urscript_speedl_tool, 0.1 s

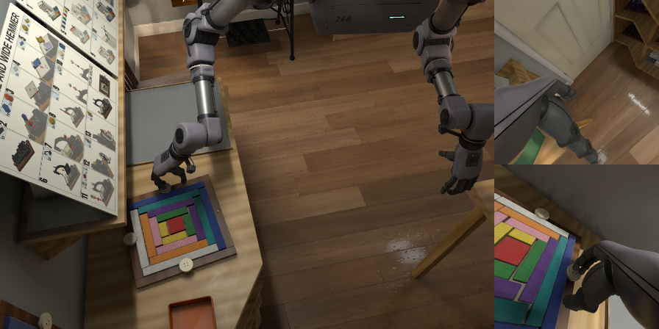R -264 1023 639, 9 100 1, -99 9 -11, 49, tips 15 15 124, 23 79 126, 5 79 126, -11 40 66, -27 38 59. L 574 966 629, -1 92 38, -3 -38 92, 96, tips 15 12 123, 26 -105 124, 5 -106 125, -16 -106 122, -40 -102 103. Base. Camera 1881, -2 82 57, 100 3 0

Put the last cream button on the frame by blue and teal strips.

speedl(in_tool([0.000, 0.000, 0.000, 0.00, 0.00, 0.00]), a=5) # right
rq_move(124) # right
set_thumb([0.000, 0.000, 0.000]) # right
set_index([0.003, -0.012, -0.003]) # right
set_middle([0.000, 0.000, 0.000]) # right
set_ring([0.000, 0.000, 0.000]) # right
set_little([0.000, 0.000, 0.000]) # right
speedl(in_tool([0.000, 0.000, 0.000, 0.00, 0.00, 0.00]), a=5) # left
rq_move(0) # left
set_thumb([0.000, 0.000, 0.000]) # left
set_index([0.000, 0.000, 0.000]) # left
set_middle([0.000, 0.000, 0.000]) # left
set_ring([0.000, 0.000, 0.000]) # left
set_little([0.000, 0.000, 0.000]) # left
set_base([0.000, 0.000, 0.00])
